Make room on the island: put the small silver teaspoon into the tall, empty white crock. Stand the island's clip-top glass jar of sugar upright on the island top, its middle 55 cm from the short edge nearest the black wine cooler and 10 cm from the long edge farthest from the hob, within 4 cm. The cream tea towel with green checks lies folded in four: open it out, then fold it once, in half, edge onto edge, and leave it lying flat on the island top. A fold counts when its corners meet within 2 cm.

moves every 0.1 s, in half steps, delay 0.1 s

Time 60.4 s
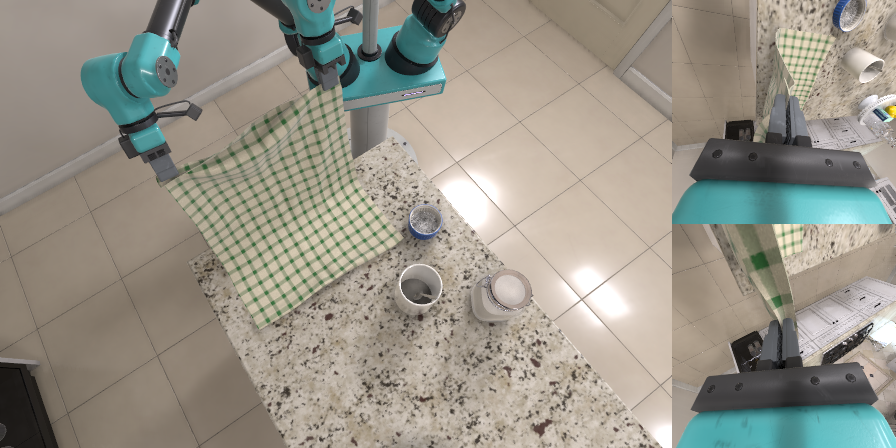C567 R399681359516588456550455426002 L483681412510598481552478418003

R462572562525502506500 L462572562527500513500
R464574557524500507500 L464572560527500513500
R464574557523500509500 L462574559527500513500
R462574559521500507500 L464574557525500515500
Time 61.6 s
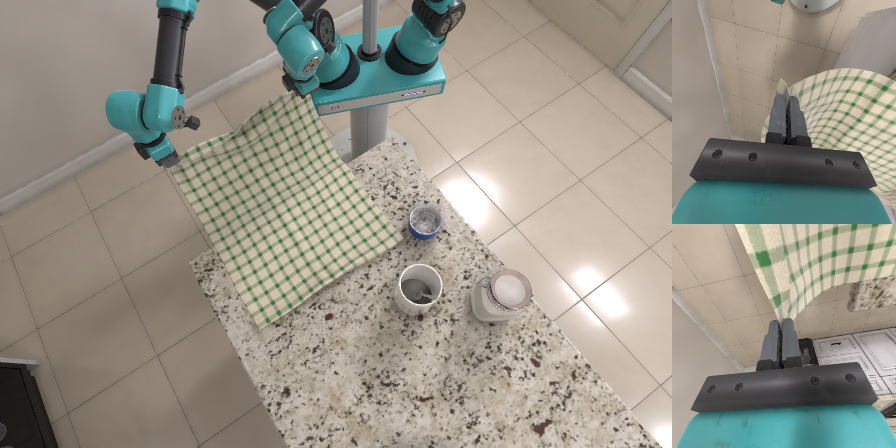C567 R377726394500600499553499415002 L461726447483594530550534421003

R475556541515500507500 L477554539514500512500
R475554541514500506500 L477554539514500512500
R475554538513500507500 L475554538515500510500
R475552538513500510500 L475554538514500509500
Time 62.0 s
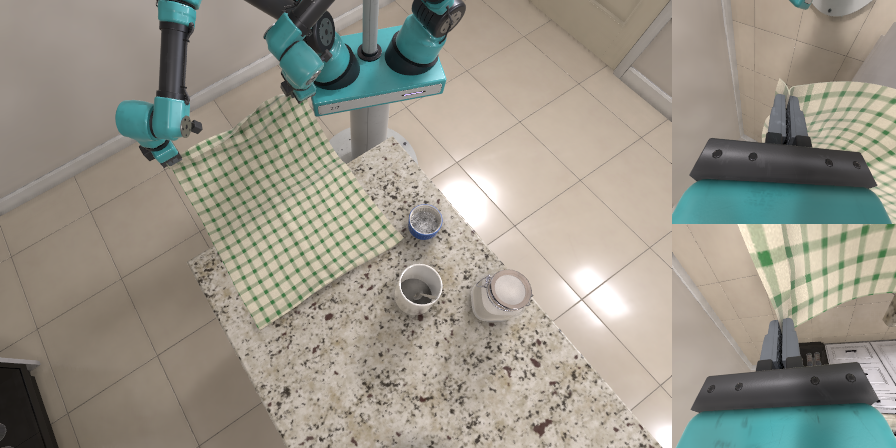C567 R371738403494599509553511416003 L455738456476589539547546425003

R478548535513500507500 L478548535513500507500
R481540529510500504500 L483540531511500509500
R487530521507500504500 L487530521508500506500
R491518514504500504500 L493518513504500504500
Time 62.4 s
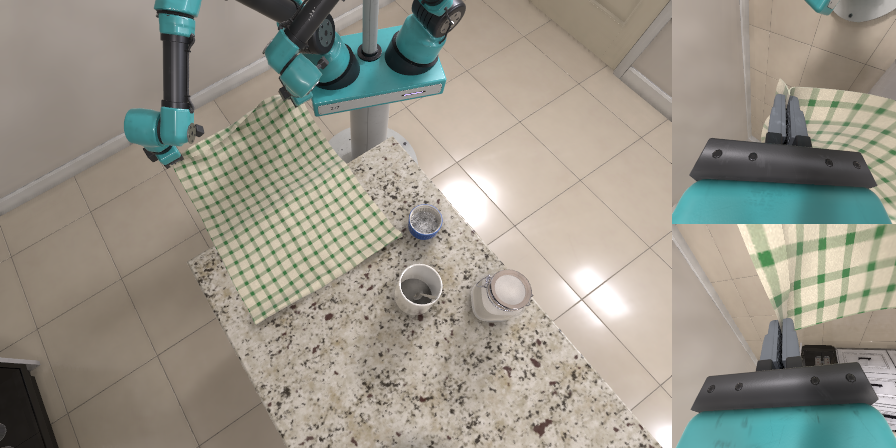C567 R367746409491598516552519417003 L452746462471584546545554429003

R497508506 L497508506
hold
hold
hold
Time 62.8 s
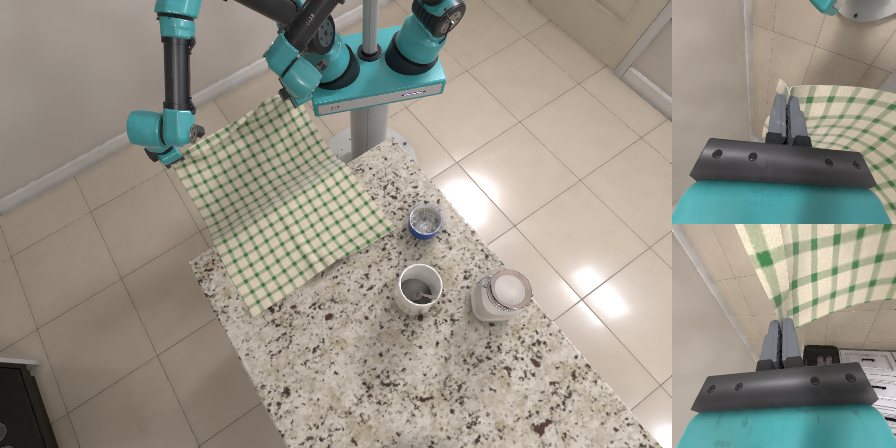C567 R367748410489598517552520417003 L451748463470583547544555429003

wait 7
R497502506503500500500 L497500503504500501500
R494502508504500501500 L494502508506500503500
R490504515503500503500 L490504515510500504500
R486504522504502504500 L488504522513500507500
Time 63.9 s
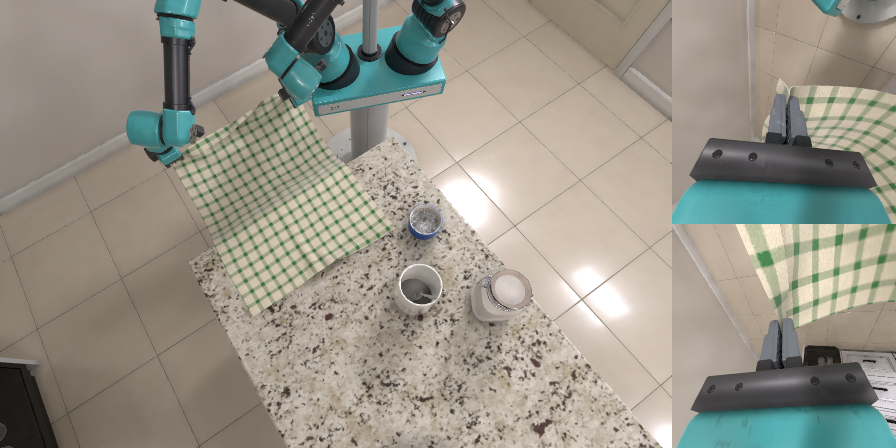C567 R366748411488598519552522418003 L450748464469582549543558431003

R481506527507502504500 L484506527515498510500
R481506529508500506500 L481506529518500510500
R483506528507500504500 L481506529518500510500
R485504525507500504500 L485504525515500510500
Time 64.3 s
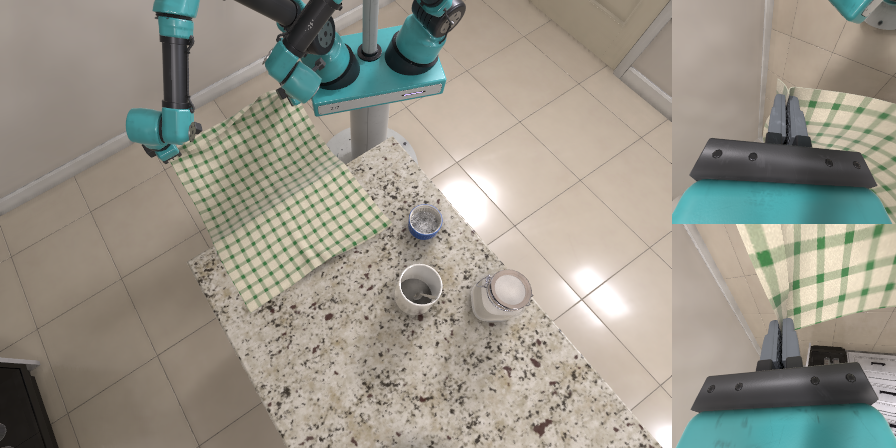C567 R363749416486596523551527418003 L447749469465574557540567437003

R488504520506500503500 L491502517510500507500
R493504513 L493502510507500504500
hold
R500500500501500501500
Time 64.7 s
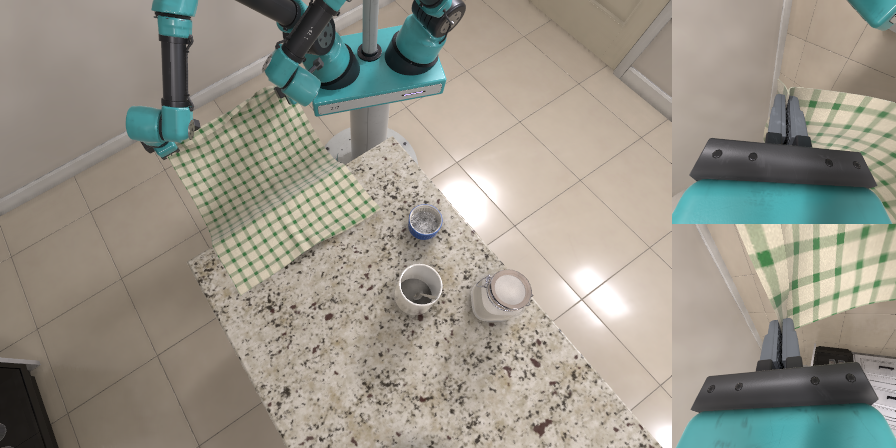C567 R360750421484595526550531419003 L444750473461567563536574444003

hold
R500500500
hold
hold
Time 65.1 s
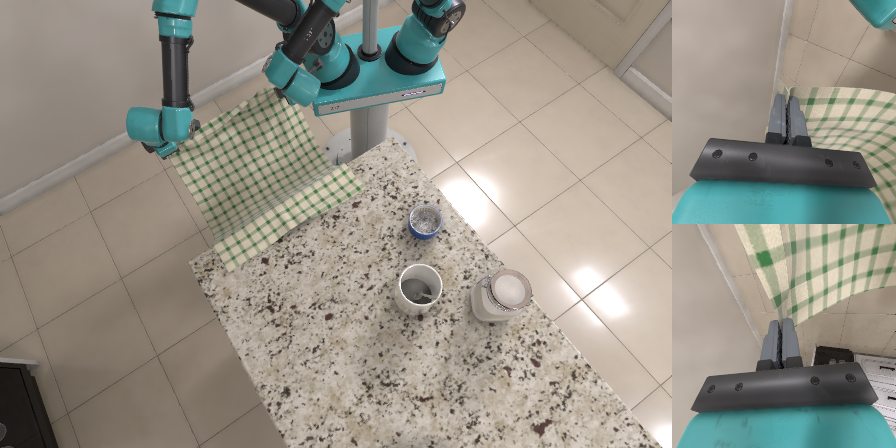C567 R360750421483595527550532419003 L444750473461567563536574444003

hold
hold
hold
hold
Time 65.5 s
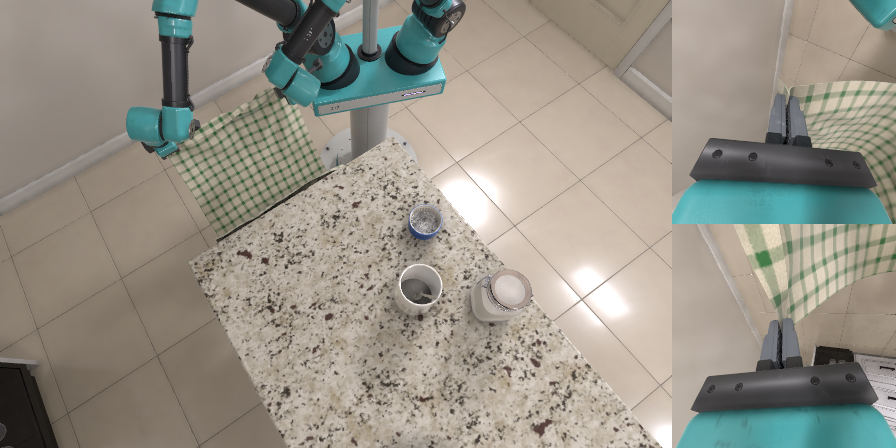C567 R360750421483595527550532419003 L444750473461567563536574444003

hold
hold
hold
hold
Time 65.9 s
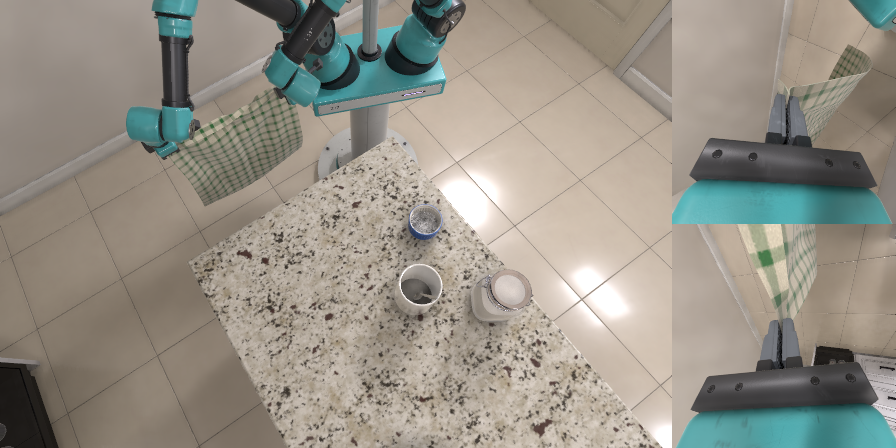C567 R360750421483595527550532419003 L444750473461567563536574444003

hold
hold
hold
hold
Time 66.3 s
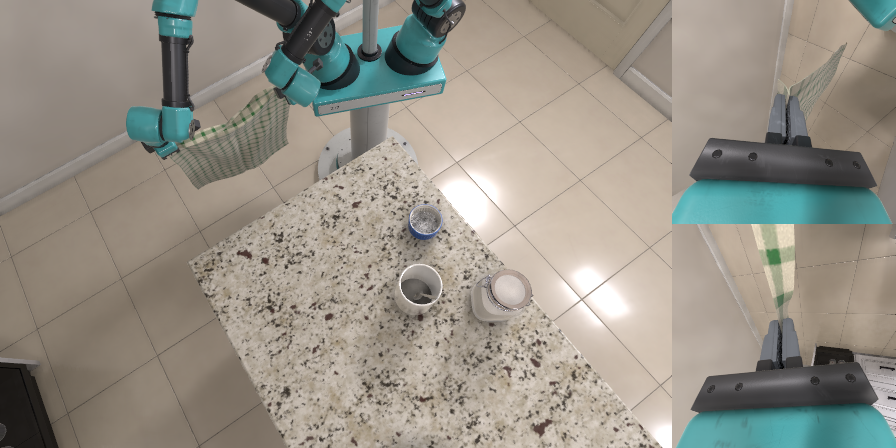C567 R360750421483595527550532419003 L444750473461567563536574444003

hold
hold
hold
hold
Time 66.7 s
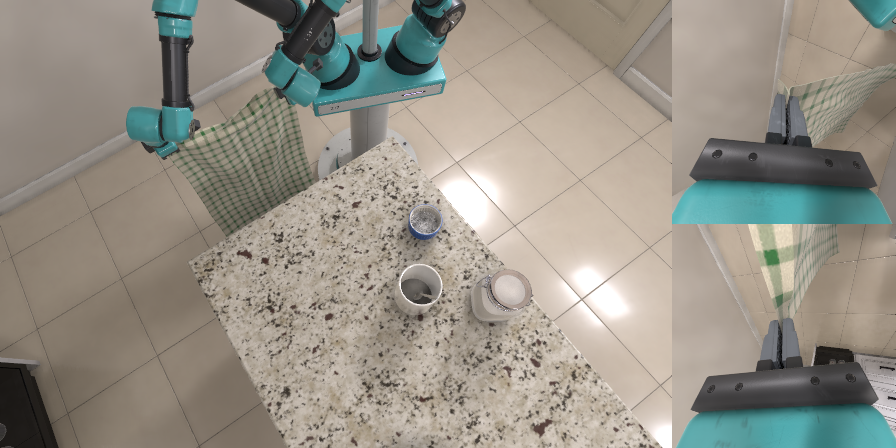C567 R360750421483595527550532419003 L444750473461567563536574444003

hold
hold
hold
hold
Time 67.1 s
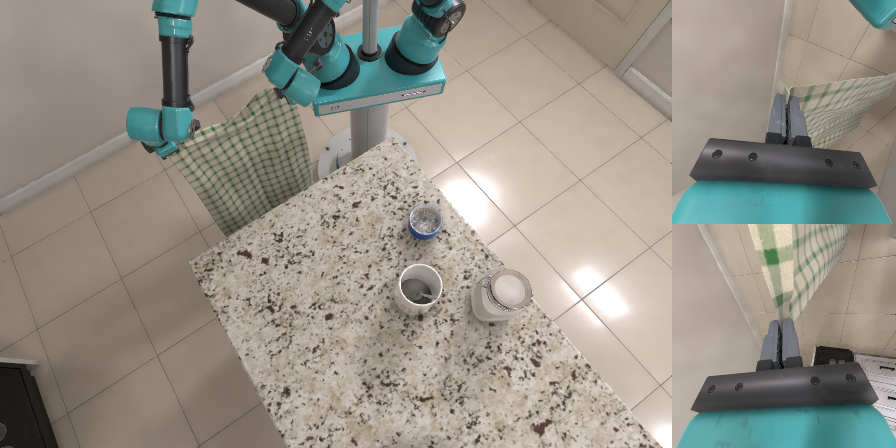C567 R360750421483595527550532419003 L444750473461567563536574444003

hold
hold
hold
hold
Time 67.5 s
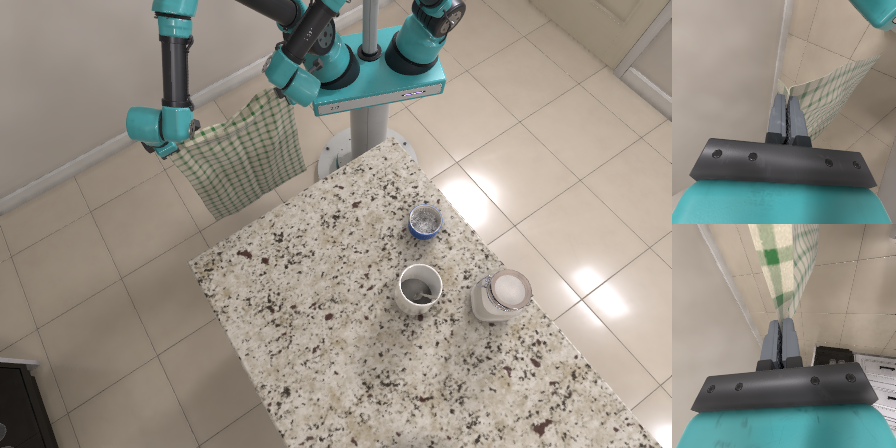C567 R360750421483595527550532419003 L444750473461567563536574444003

hold
hold
hold
hold
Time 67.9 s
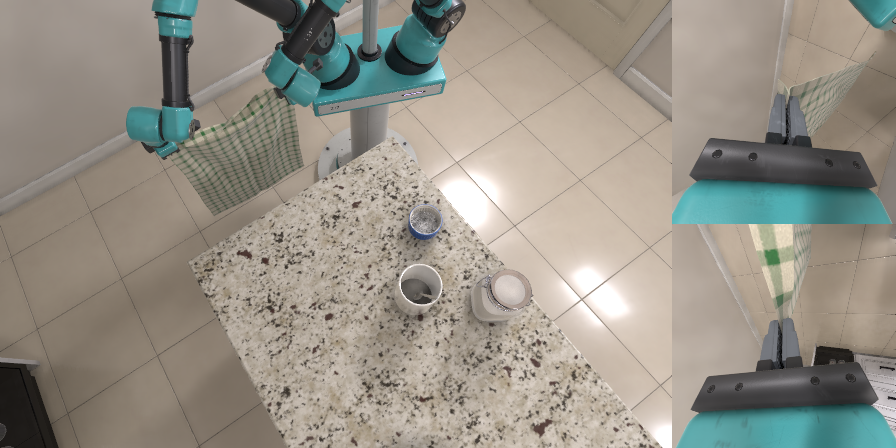C567 R360750421483595527550532419003 L444750473461567563536574444003

hold
hold
hold
hold
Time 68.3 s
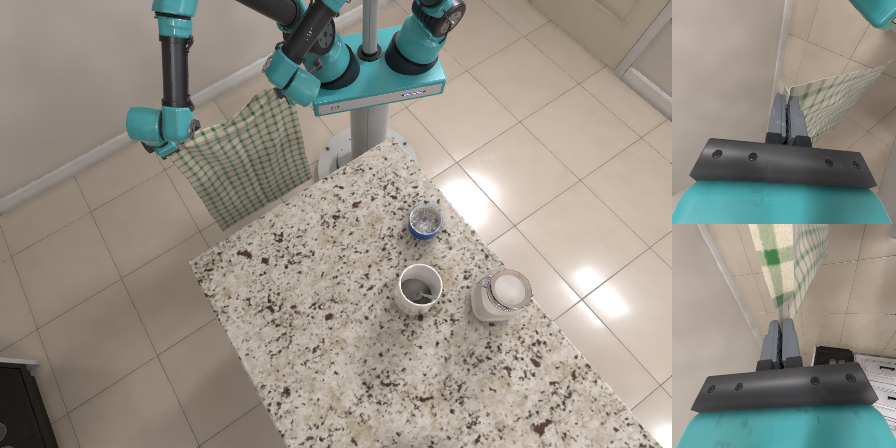C567 R360750421483595527550532419003 L444750473461567563536574444003

hold
hold
hold
hold
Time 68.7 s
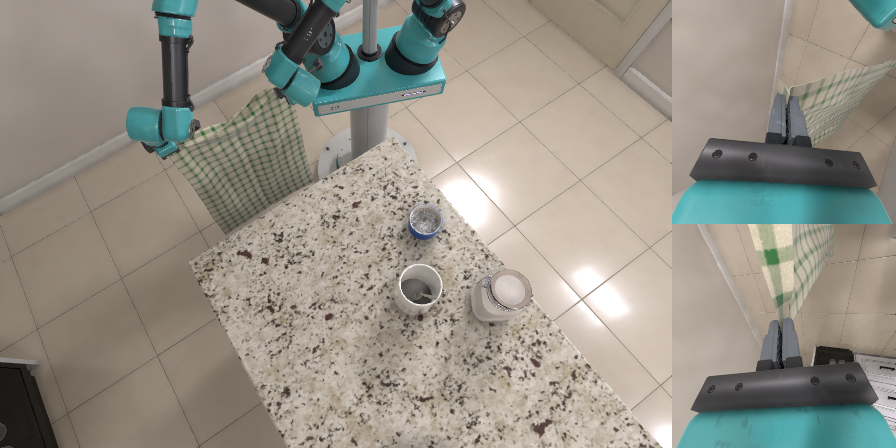C567 R360750421483595527550532419003 L444750473461567563536574444003

hold
hold
hold
hold
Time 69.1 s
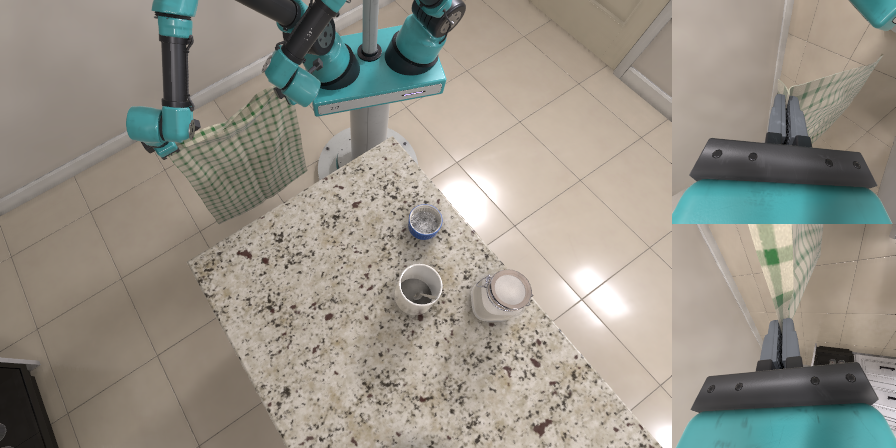C567 R360750421483595527550532419003 L444750473461567563536574444003

hold
hold
hold
hold
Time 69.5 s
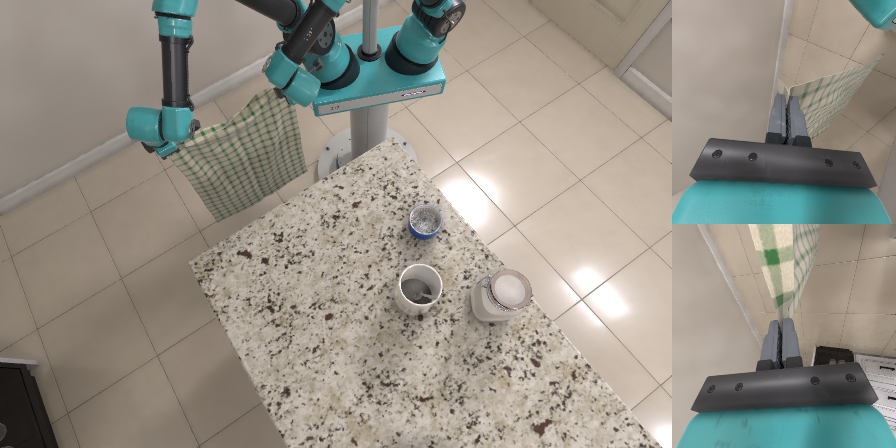C567 R360750421483595527550532419003 L444750473461567563536574444003

hold
hold
hold
hold
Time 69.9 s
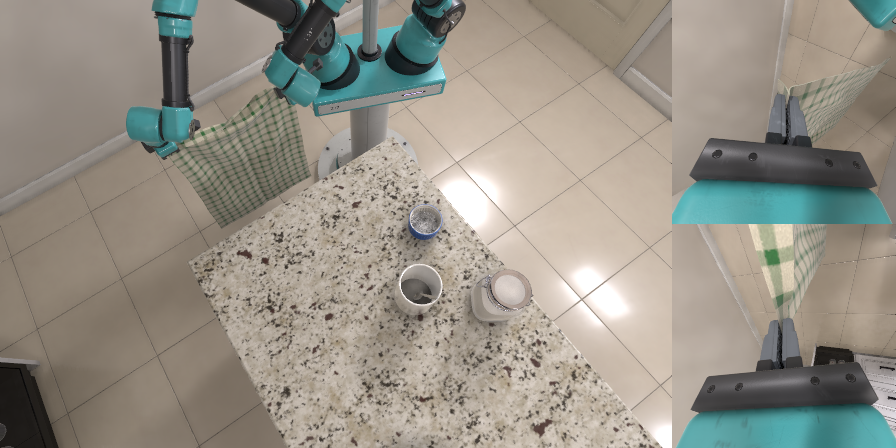C567 R360750421483595527550532419003 L444750473461567563536574444003

hold
hold
hold
hold
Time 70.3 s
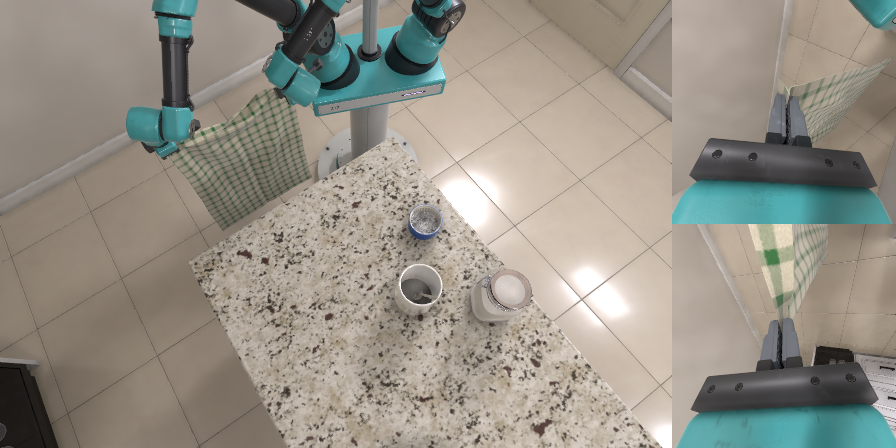C567 R360750421483595527550532419003 L444750473461567563536574444003

hold
hold
hold
hold
